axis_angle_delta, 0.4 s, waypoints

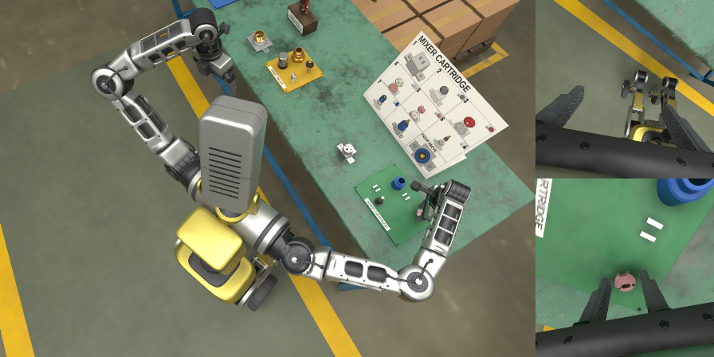R 454 -466 23, 0 0 -100, 96 28 0, 41. L 295 275 288, 0 0 -100, 0 -100 0, 110. Base. Camera -89 -230 1048, 28 23 -93, 62 -78 -1

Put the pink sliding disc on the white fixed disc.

right position: -0.1 0.0 -0.1
base: 0.0 0.0 0.0
